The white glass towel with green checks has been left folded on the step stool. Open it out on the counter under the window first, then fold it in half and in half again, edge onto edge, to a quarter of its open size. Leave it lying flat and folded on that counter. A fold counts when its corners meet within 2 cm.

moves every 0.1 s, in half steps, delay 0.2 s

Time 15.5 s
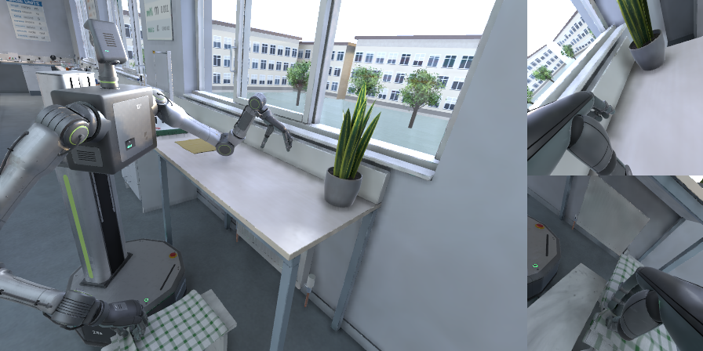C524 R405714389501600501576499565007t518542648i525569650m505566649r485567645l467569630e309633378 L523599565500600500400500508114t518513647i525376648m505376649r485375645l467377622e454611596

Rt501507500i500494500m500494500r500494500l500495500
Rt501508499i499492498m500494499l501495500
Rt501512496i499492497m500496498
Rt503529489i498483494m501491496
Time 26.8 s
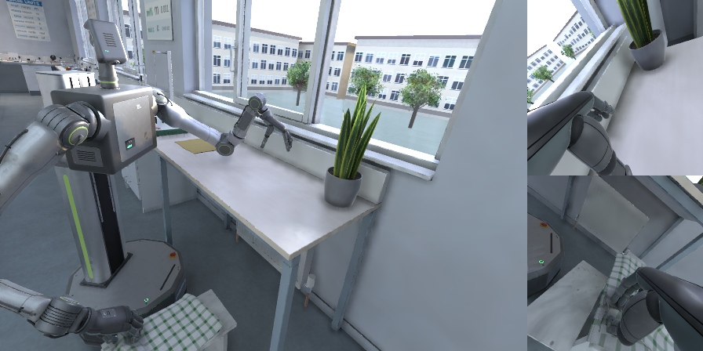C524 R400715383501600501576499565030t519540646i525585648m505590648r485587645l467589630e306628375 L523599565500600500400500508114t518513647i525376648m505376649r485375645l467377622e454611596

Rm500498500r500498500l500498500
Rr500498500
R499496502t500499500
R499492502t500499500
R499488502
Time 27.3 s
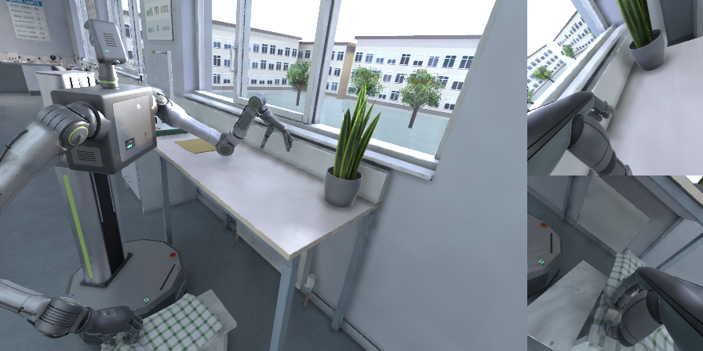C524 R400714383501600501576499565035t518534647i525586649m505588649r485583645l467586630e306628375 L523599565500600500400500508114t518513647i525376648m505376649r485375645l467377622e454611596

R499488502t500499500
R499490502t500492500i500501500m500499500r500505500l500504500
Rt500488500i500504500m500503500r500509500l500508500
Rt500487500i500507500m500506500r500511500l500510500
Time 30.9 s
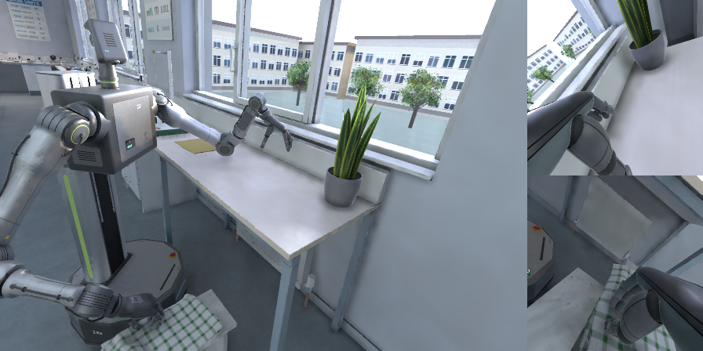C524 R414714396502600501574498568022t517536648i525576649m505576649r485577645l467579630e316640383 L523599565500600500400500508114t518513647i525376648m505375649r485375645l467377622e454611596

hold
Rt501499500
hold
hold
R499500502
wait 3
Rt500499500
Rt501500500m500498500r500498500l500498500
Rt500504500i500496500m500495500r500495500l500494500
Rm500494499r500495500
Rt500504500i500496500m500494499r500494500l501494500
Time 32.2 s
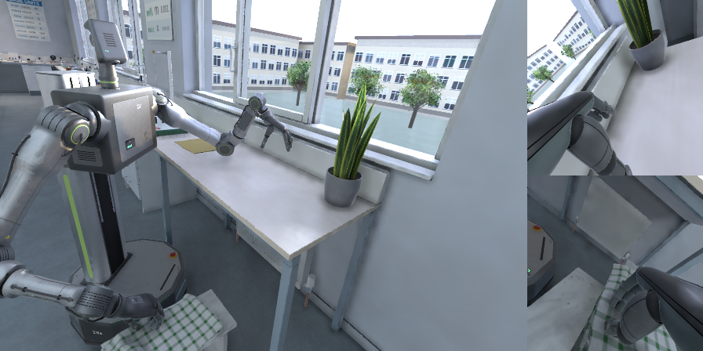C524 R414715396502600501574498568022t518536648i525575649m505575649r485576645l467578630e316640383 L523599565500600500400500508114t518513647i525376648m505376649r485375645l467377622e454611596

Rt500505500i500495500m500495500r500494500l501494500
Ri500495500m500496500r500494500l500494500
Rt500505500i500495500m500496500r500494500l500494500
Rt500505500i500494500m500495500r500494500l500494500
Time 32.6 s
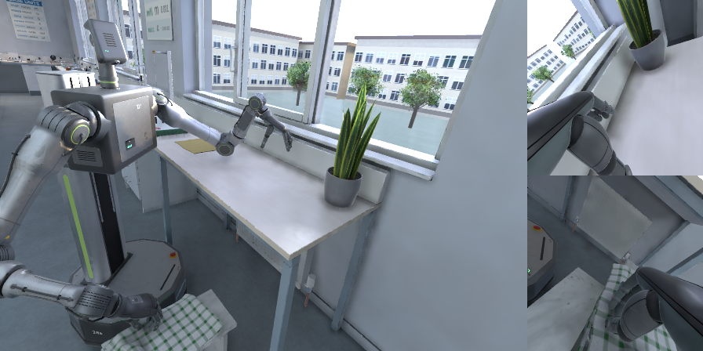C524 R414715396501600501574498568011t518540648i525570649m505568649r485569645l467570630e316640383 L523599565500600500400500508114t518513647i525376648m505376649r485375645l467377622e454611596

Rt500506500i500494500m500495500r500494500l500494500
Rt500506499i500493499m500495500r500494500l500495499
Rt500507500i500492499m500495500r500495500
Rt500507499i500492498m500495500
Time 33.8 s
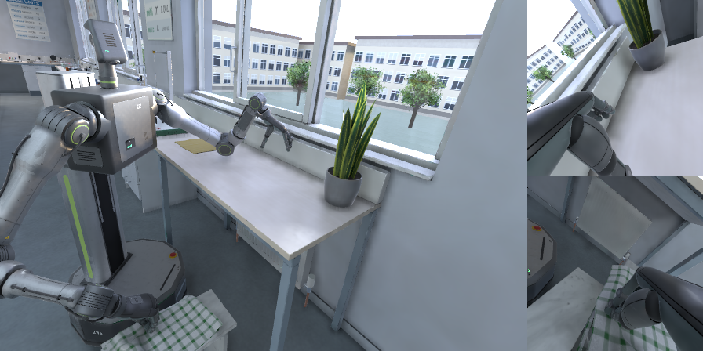C524 R414715396502600501574498568000t516558646i527557649m504557649r485557645l467560629e316640383 L523599565500600500400500508114t518513647i525376648m505375649r485375645l467377622e454611596

hold
hold
hold
Ri496479490
hold
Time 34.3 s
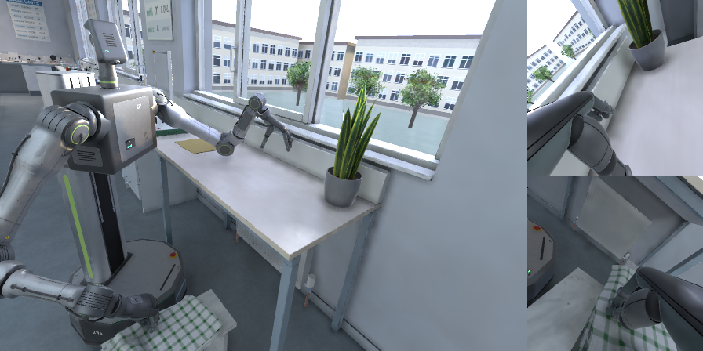C524 R414715396502600501574498568000t515559645i526558649m503558649r485557645l467560629e316640383 L523599565500600500400500508114t518513647i525376648m505376649r485375645l467377622e454611596

hold
hold
R502490501
R504478501
R507464501
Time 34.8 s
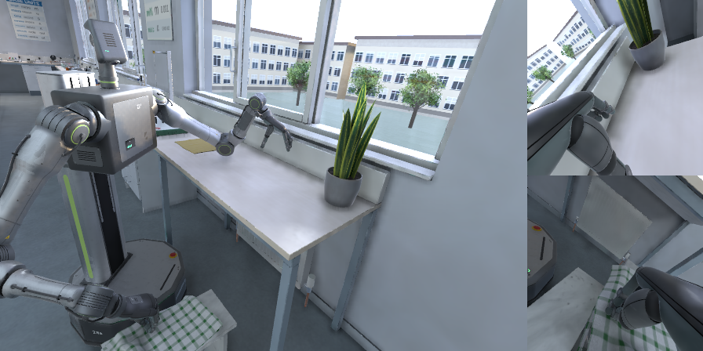C524 R414715396502600501574498568000t515559645i527557649m503558649r485557645l467560629e316640383 L523599565500600500400500508114t518513647i525376648m505376649r485375645l467377622e454611596

R509456502
R510450503
R510450503
R512456502t503492502i498503500m502503500r500504500l500504500
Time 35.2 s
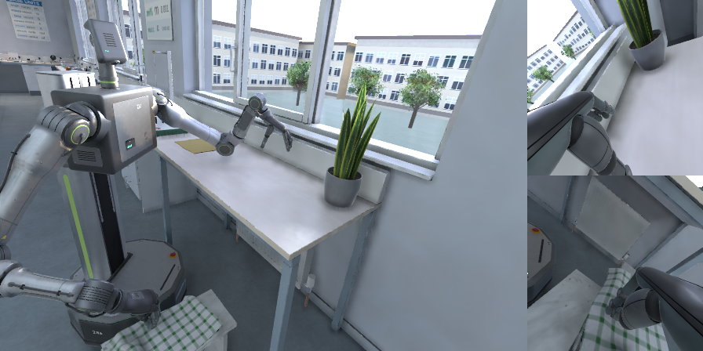C524 R416709396502600501574498568000t515559645i527558649m503558649r485557645l467560629e316638380 L523599565500600500400500508114t518513647i525376648m505376649r485375645l467377622e454611596

R509466502
R504478501
R502488501t504514494i499489496m500496498
Rt503515493
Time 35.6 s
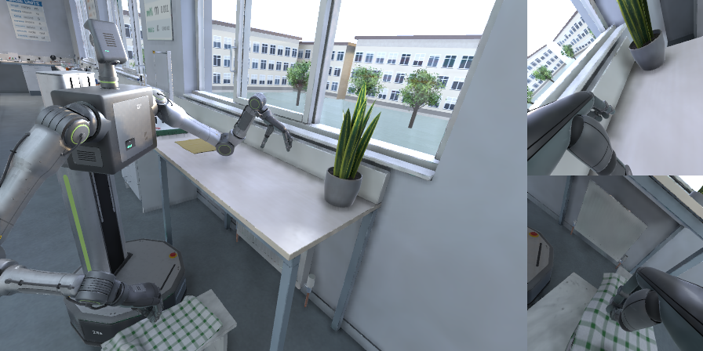C524 R417702397501600501574498568000t516557645i526562649m505560649r485561645l467563629e317635376 L523599565500600500400500508114t518513647i525376648m505376649r485375645l467377622e454611596

Rt502506497i500493498m499498499
Rt501495501i499500500m500501501
Rt500493501i500502501m500502501
hold
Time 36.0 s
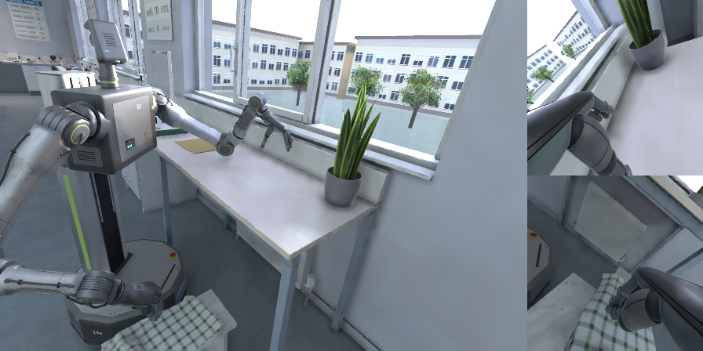C524 R418701397502600501574498568000t516558645i527560649m503560649r485561645l467564629e317635375 L523599565500600500400500508114t518513647i525376648m505376649r485375645l467377622e454611596

R499500502m499503501r500501500
R494506501t500488501i501506501m498509502r500506500l500506501
R493516499t500479502i501515502m498514502r501509499l499513501
R488526498t500478501i501518501m500516500r501514500l500516500
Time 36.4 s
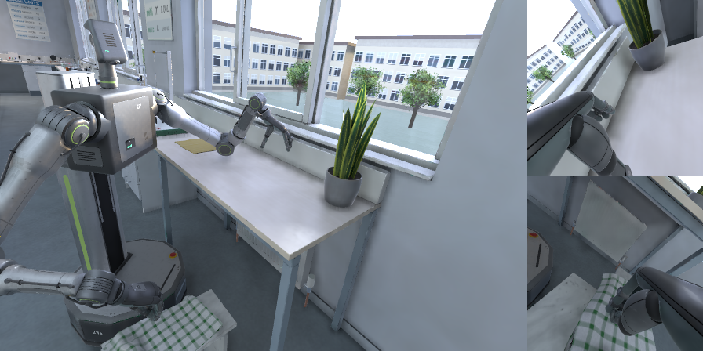C524 R418701397502600501574498568000t516553645i527562650m503562650r485562645l467564629e317635376 L523599565500600500400500508114t518513647i525376648m505376649r485375645l467377622e454611596

R486532498t500484501i500518501m502509499r500510500l500509500
R484536497t501493501i499510499m501509500r500505500l501508500
R486536498i498505499m501504500r500506500
R487534500i498500498r500505500
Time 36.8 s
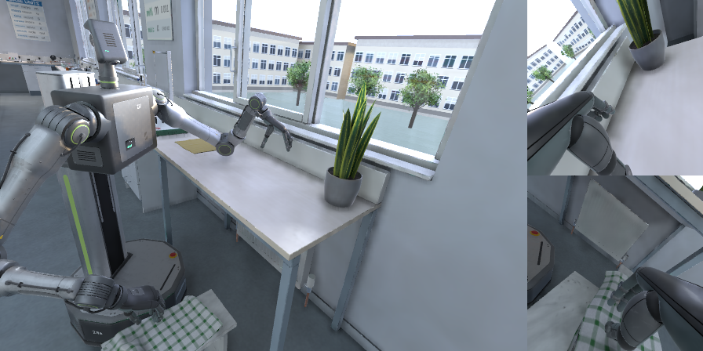C524 R416706396502600501574498568030t516530647i528580652m503578650r485575645l467579630e316636378 L523599565500600500400500508114t518513647i525376648m505375649r485375645l467377622e454611596

R490528499t501501500m501500499
R494520501
R497512500
Rt501501500i499499499m501499499
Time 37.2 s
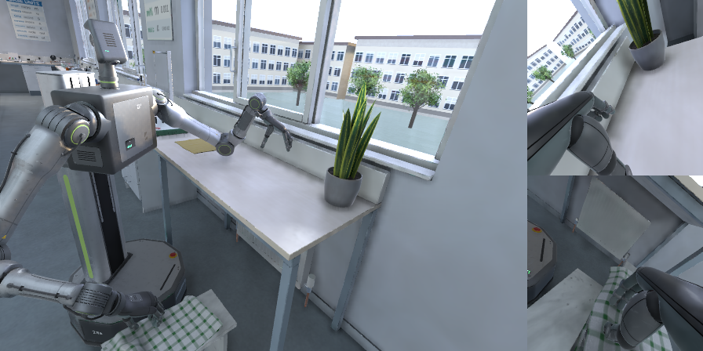C524 R414712396501600501574498568033t517530647i526581650m504581650r485580645l467583630e316639381 L523599565500600500400500508114t518513647i525376648m505375649r485375645l467377622e454611596

Rt501501501
hold
R499498502
hold
R499500502
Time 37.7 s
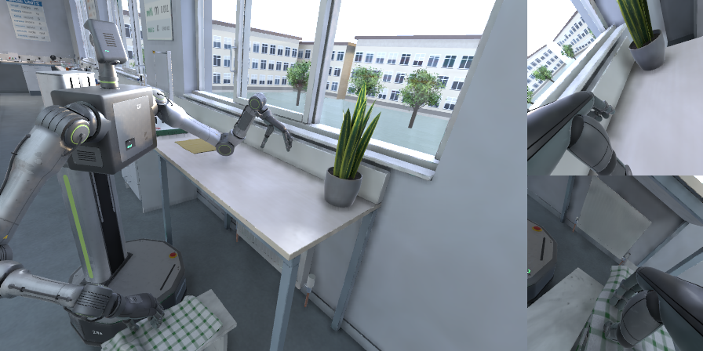C524 R414713396502600501574498568031t518531648i525580649m505580649r485581645l467583630e316639382 L523599565500600500400500508114t518513647i525376648m505376649r485375645l467377622e454611596

R499504502
R499506502
R500506500
R500506500
hold
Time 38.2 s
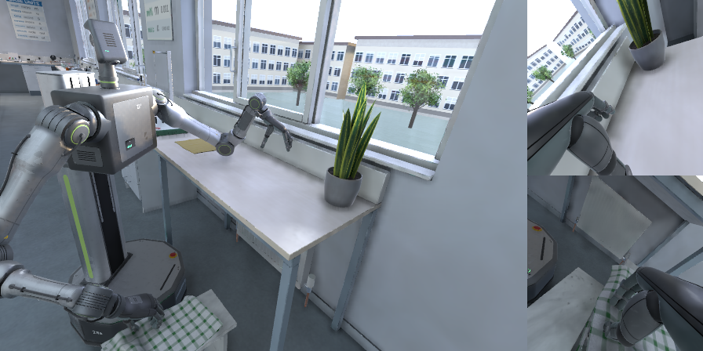C524 R414714396502600501574498568030t518531648i525580649m505580649r485581645l467583630e316640382 L523599565500600500400500508114t518513647i525376648m505376649r485375645l467377622e454611596

hold
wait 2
Ri501501501
Rt500502500i501500501m500499501r500498500l500498500
Rt500505500i500496500m500496500r500495500l500495500
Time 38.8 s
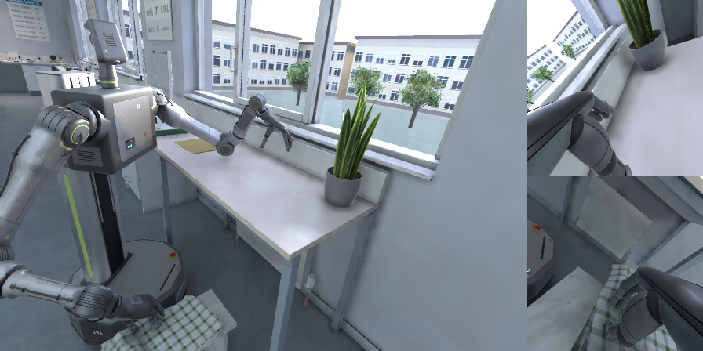C524 R414715396501600501574498568030t518531648i525580649m505580649r485581645l467583630e316640383 L523599565500600500400500508114t518513647i525376648m505376649r485375645l467377622e454611596

Ri500494500m500495500
Rt500506500i500494500m500494500r500495500l500494500
Rt500506500i500494500m500495500r500495500l500494500
Rt500506500i500493500m500495500r500495500l500494500
Rt500507500i500493500m500495500r500495500l500494500
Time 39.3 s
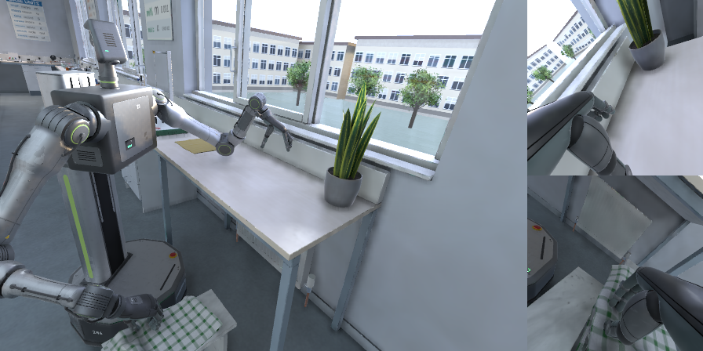C524 R414715396501600501574498568024t518534649i525575650m505575649r485576645l467578630e316640383 L523599565500600500400500508114t518513647i525376648m505375649r485375645l467377622e454611596

Rt500502499i500493499m500495500r500495500l500494500
Ri500492499m500495500r500495500l500494500
Ri500492499m500495500r500495500l500494500
Rm500495500r500495500l501494500
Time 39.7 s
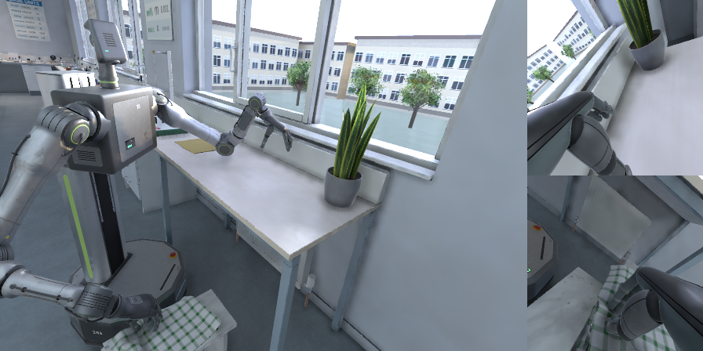C524 R414715396501600501574498568014t518537649i525569650m505569649r485569645l467570630e316640382 L523599565500600500400500508114t518513647i525376648m505376649r485375645l467377622e454611596

Ri499493499m500495500r500495500l501494499
Ri499498499m500494500r500495500
Rm500494500r500495500l500497500
Rt501510498i500493498m500498499r500496500
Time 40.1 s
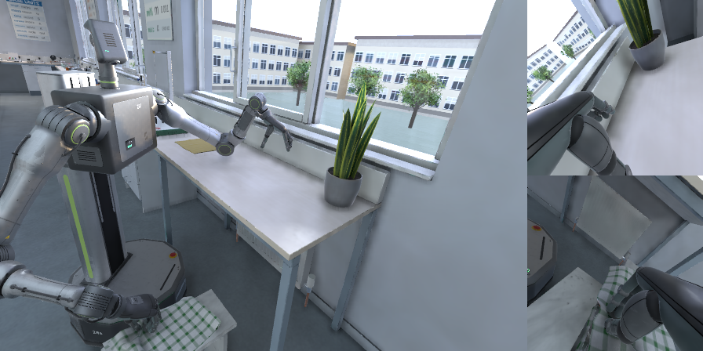C524 R414715396502600501574498568010t518536648i525564650m505563650r485563645l467562630e316640383 L523599565500600500400500508114t518513647i525376648m505376649r485375645l467377622e454611596

Rt502525492i499485495m500495496
Rt504538484i498478491m501492494
Rt505539482i498477489m501489494
hold
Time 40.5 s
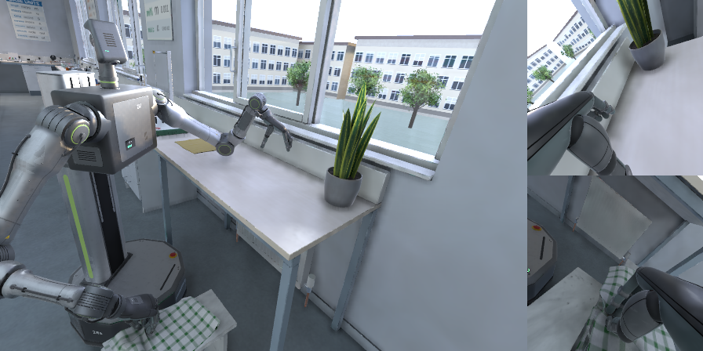C524 R414715396502600501574498568001t518541647i525560649m505560649r485558645l467560630e316640383 L523599565500600500400500508114t518513647i525376648m505376649r485375645l467377622e454611596

hold
Rt506537482i498477489m500488494
Rm500487494
Rt506538482
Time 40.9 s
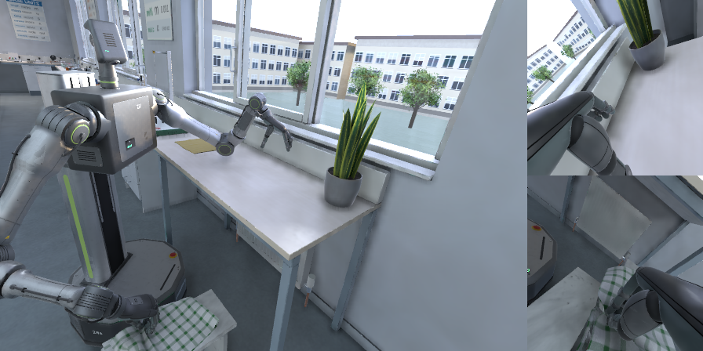C524 R414715396502600501574498568000t517544647i524559649m505560649r485558645l467560630e316640383 L523599565500600500400500508114t518513647i525376648m505376649r485375645l467377622e454611596

Ri497477489
Rt505538482m503489495
Rt505538481
Rt505539481
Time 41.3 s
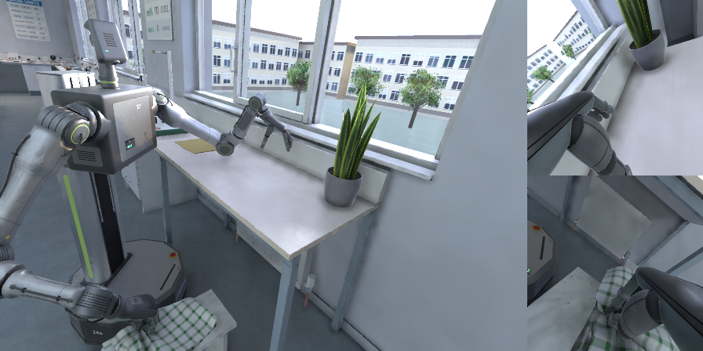C524 R414715396502600501574498568000t518545647i526558649m503557648r485557645l467560630e316640383 L523599565500600500400500508114t518513647i525376648m505376649r485375645l467377622e454611596

Rm501488494
hold
hold
hold
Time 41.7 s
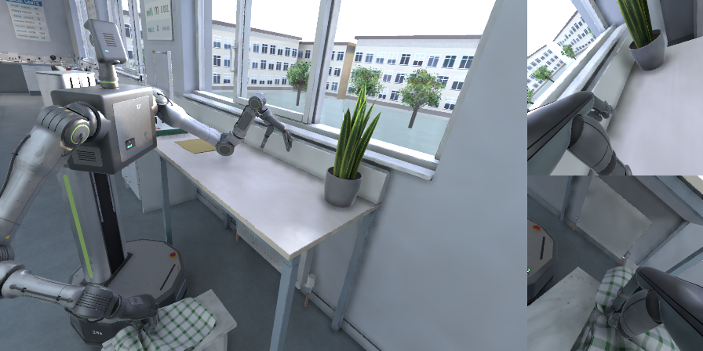C524 R414715396502600501574498568000t518546647i526558649m503557649r485557645l467560630e316640383 L523599565500600500400500508114t518513647i525376648m505376649r485375645l467377622e454611596

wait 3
R500490503
R503476503
R506458502
R509444502
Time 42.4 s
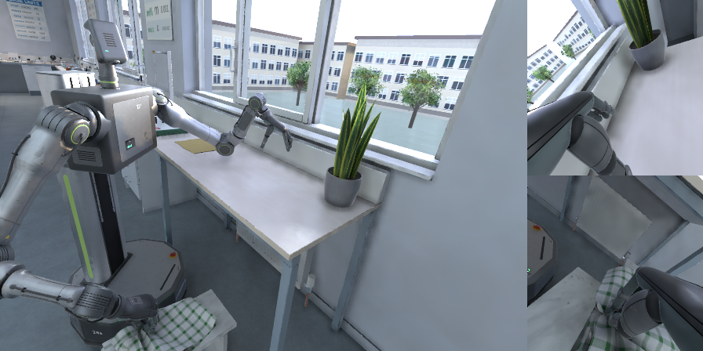C524 R414715396501600501574498568000t518546647i526558649m503556649r485557645l467560630e316640383 L523599565500600500400500508114t518513647i525376648m505376649r485375645l467377622e454611596

R512438502
R512438502
R510446503
R507454504
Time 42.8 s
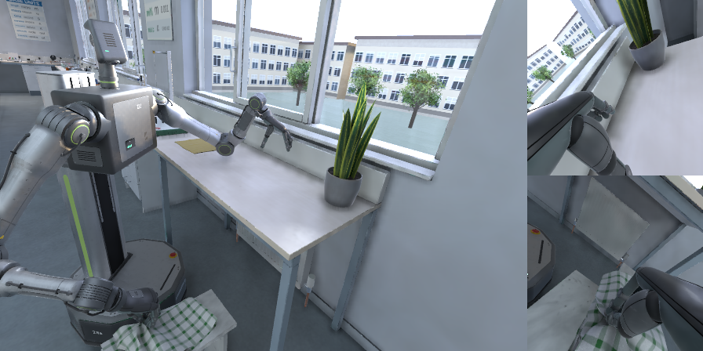C524 R416706396502600501574498568000t518546647i526558649m503556649r485557645l467559630e316636378 L523599565500600500400500508114t518513647i525376648m505376649r485375645l467377622e454611596

R503472503
hold
hold
hold
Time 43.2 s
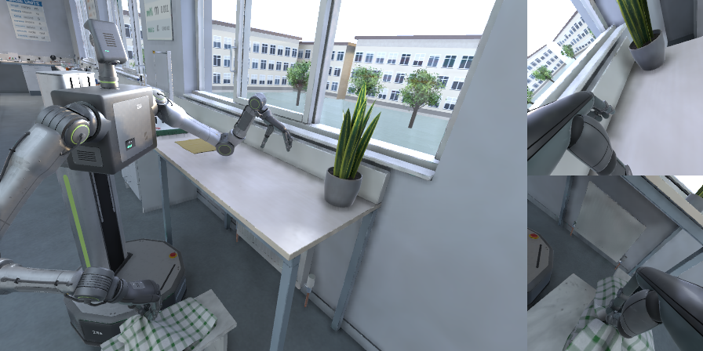C524 R417698396502600501574498568000t518546647i526557649m503556649r485557645l467559630e317632373 L523599565500600500400500508114t518513647i525376648m505376649r485375645l467377622e454611596

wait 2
R499496502
R499492502 L497494503
R499482502e504488501 L497484503e500486500
R499470502e504474501 L497470503e498472499
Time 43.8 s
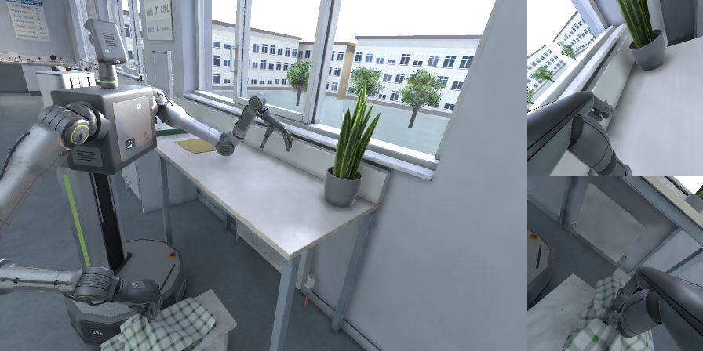C524 R417698396502600501574498568000t518546647i526557649m503556649r485557645l467559630e317632373 L523599565500600500400500508114t518513647i525376648m505376649r485375645l467377622e454611596

R499456502e504460501 L497456503e498458499
R499444502e504452498 L497444503e501448498
R499434502e504444493 L499436502e506440499
R500438500e504446495 L499438502e504442498
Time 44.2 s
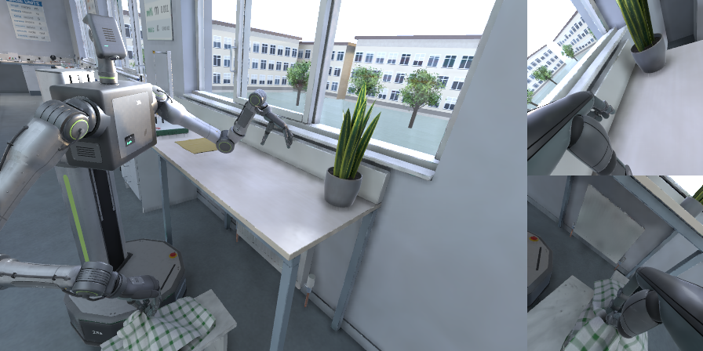C524 R417692396502600501574498568000t518546647i526557649m503556649r485557645l467560630e317628373 L523594565500600500400500508114t518513647i525376648m505376649r485375645l467377622e454607597

R500444500e504450498 L499446502e501448498
R499448502e504452501 L497450503e500450500
R499450502e503454503 L497452503e498452499
R499450502e503454503 L497450503e498452499
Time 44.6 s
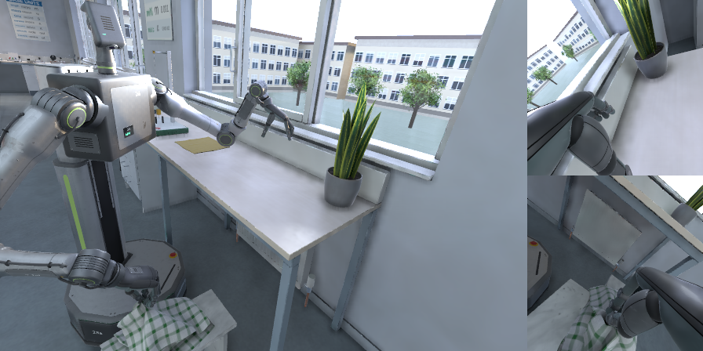C524 R417682396502600501574498568000t518546647i526557649m503556649r485557645l467559630e317618372 L523583565500600500400500508114t518513647i525376648m505376649r485375645l467377622e455597597

R499448502e503452503 L497448503e500450497
R499446502e504452501 L499446502e500448497
R499446502e504452501 L499448502e500450497
R499448502e503454503 L497450503e498452499
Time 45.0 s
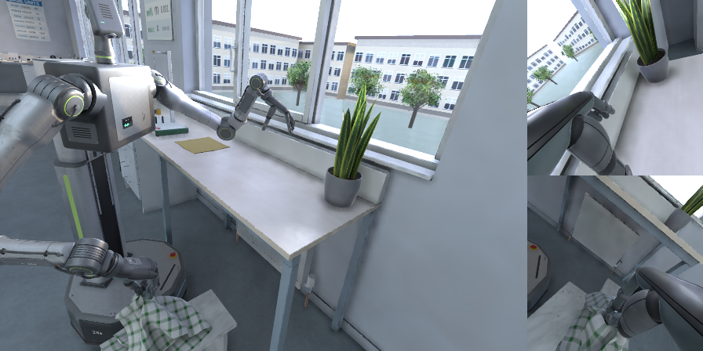C524 R417673396502600501574498568000t518546647i526557649m503556649r485557645l467559630e317609372 L523574565500600500400500508114t518513647i525376648m505376649r485375645l467377622e455588597

R499448502e503452503 L497450503e498450499
R499446502e503450503 L497446503e498448499
R497444500e504448501 L497444503e501446498
R499446502e503450503 L496446502e500448497
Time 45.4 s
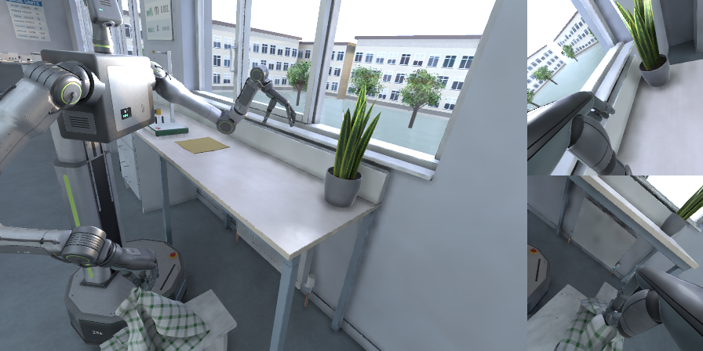C524 R418664396502600501574498568000t518546647i526557649m503556649r485557645l467559630e317600372 L523565565500600500400500508114t518513647i525376648m505376649r485375645l467377622e454579597

R499454502e505456507 L496454502e497454497
R499468502e505470509 L499468502e494468498
hold
hold
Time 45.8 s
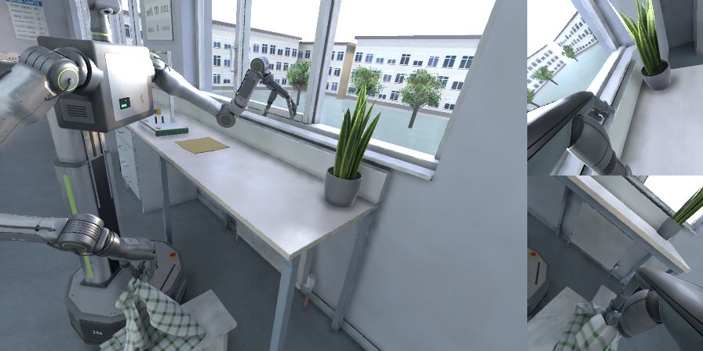C524 R418655396502600501574498568000t518546647i526557649m503556649r485557645l467559630e317591372 L523557565500600500400500508114t518513647i525376648m505376649r485375645l467377622e454570597

hold
hold
hold
hold
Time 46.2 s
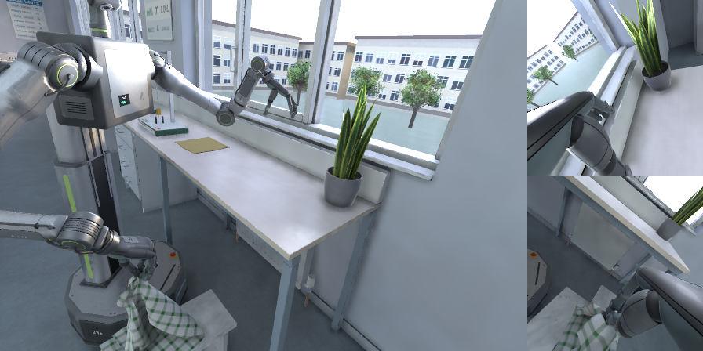C524 R418655396501600501574498568000t518546647i526557649m503556649r485557645l467559630e317589373 L523556565500600500400500508114t518513647i525376648m505375649r485375645l467377622e454568596

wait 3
R503484505502500501500 L493496505498502499500t500497501i500503501m500503500r500504500l500502501
R511466509504502501500 L491496508t500493501i500507501m500507500r500507500l500505503
R524438515509504502500 L485494511500506497500t500490501i500510501m500510500r500510500l500507504
R533418520515504504500 L483494514498508496500t500489500i500510500m500511500r500510500l500506503
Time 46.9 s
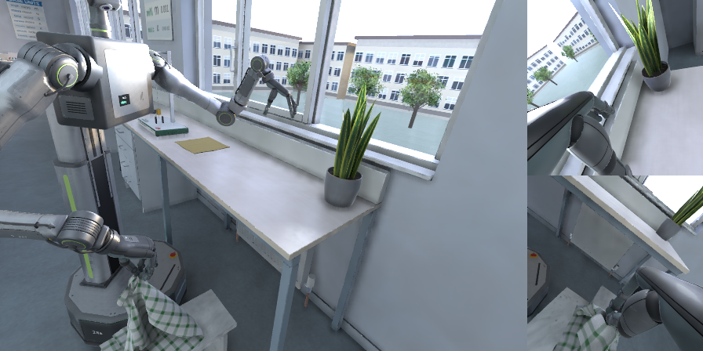C524 R418653396501600502574498568000t518546647i526557649m503556649r485557645l467559630e317589373 L523556565500600500400500509114t518511647i525377649m505377649r485377645l467378623e454568597

R539398525517504504500 L479492516498512496500t500490500i500510499m500511500r500511500l501507503
R541390526520504507500 L475492518498512496500t500490500i500510500m500511500r500511500l501507503
R541382529520504507500 L473492519498514496500t500490500i500510500m500511500r500511500l500508503
R538382529519504508500 L472492518498514496500t500489500i500510500m500511500r500511500l500508501
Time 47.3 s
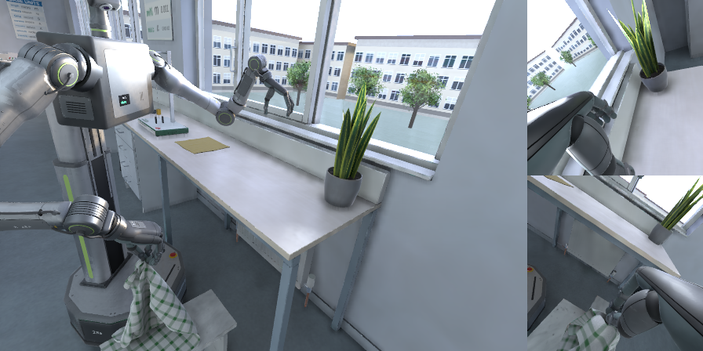C524 R424639400499599511576494565000t518546647i526557649m503556649r485557645l467559630e322584366 L520555567502600499401503514089t518498648i525392649m505391649r485390645l468389628e452568601

R534380531518504510500 L473492517497514497500t500490500i500511500m500511500r500511500l500510501
R533380533517502511500 L472492518497514497500t500490500i500511500m500511500r500511500l500510500
R531378531514502512500 L472492518497512497500t500491500i500505500m500505500r500505500l499510500
R528378532514502512500 L472490518498514496500t500492500i500505500m500505500r500505500l500503500
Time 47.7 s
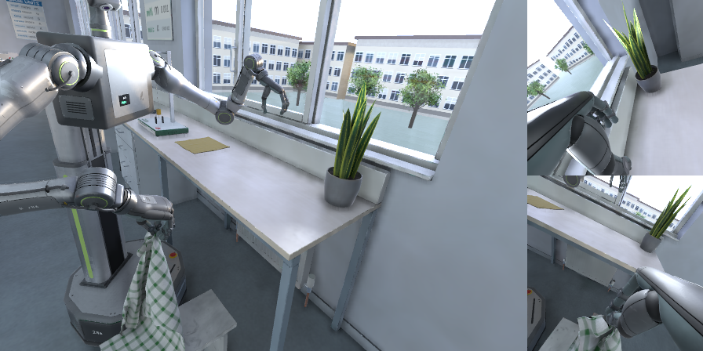C524 R430618406494597522578491562000t518549646i525555648m503556649r485557645l467559630e332574357 L516553569505600498403505522063t518485648i525405649m505405649r485404645l468401630e450568608

R524378530513502513500 L470490517498514496500t500498500i500504500m500504500r500503500l500503500
R520378532511502515500 L469492516500514497500t500501500i500501500m500501500r500503500l500502500
R519376534508502515500 L467492517498514499500t500493498i500505499m500503499
R516376534507502516500 L467492517498516499500t500499500i500501500m500501500l500499500
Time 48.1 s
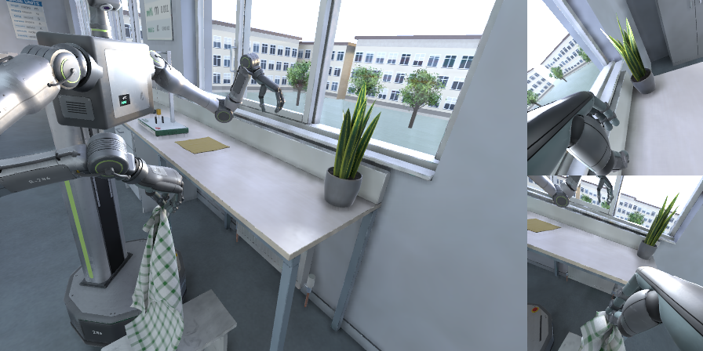C524 R435597411487595530579492561000t517550646i526557649m503556649r485557645l467559630e344563349 L511552572507600497405508530048t518478648i525412649m505412649r485411645l467407630e447568616

R514376533504502517500 L467492517498516499500t500496500i500503500l500501500
R511376533504502517500 L466494516498516499500t500502501i500499501
R509376533502502517500 L464492515500516500500t500501500i500499500
R506376534502504517500 L463492516500516500500
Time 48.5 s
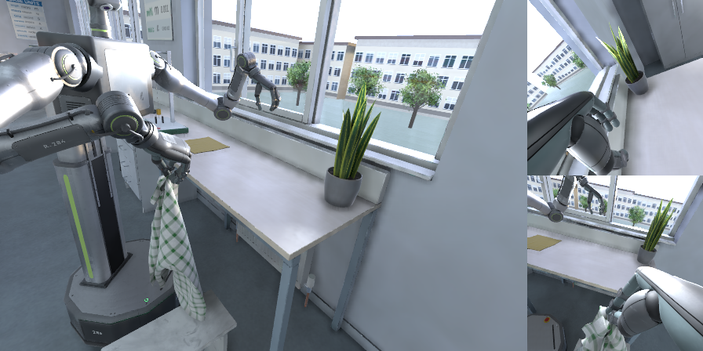C524 R438575417478592533580498560000t517550646i526557649m503557649r485557645l467559630e357552345 L506551574508600496408509539044t518475648i525414649m505413649r485411645l467409630e444566625

R509378536503506515500 L462492518500518500500
R512382541504508511500 L463494519500518497500
R517386551508510506500 L461492522500520497500
R521390559511512499500 L461492525501522496500
